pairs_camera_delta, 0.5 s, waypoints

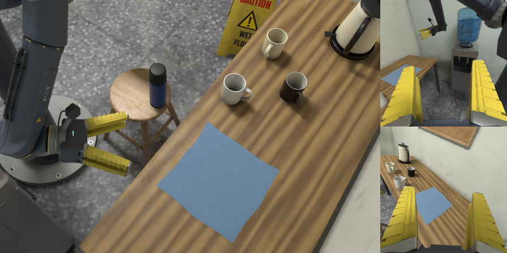R -145 40 901, 95 6 31, 14 79 -59, 110. L -238 -481 1172, -24 89 -39, -97 -26 -1, 110. Camera 2003, 7 -45 -89

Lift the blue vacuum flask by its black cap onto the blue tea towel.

R: position x=+54 y=+6 z=+82 rotation rx=-29.8 ry=-12.8 rz=-12.3 | L: position x=+0 y=+0 z=+0
